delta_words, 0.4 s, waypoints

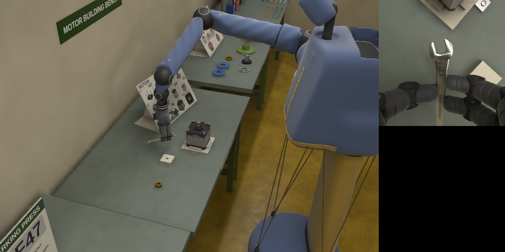R -136 1234 1704, 2 100 -4, 32 -5 -95, 6, tips 0 -16 159, 15 13 160, -15 13 160. Base. Camera 1319, 0 56 83, 100 0 0

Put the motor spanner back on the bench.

R left 52 down 38 near 89 ccw 29 tipleft 1 close 6t500511493i500490494m500490495 B500500500
